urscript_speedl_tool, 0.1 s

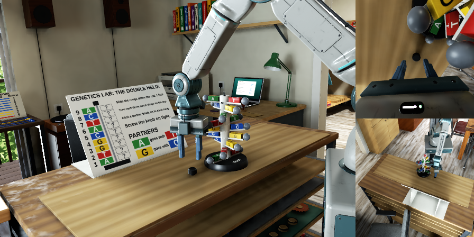R 21 327 916, -1 100 0, 90 1 -43, 46. Camera 401, -1 22 98, 100 6 0

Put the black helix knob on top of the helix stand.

speedl(in_tool([-0.003, 0.011, 0.036, 0.00, 0.00, 0.00]), a=5)
rq_move(148)
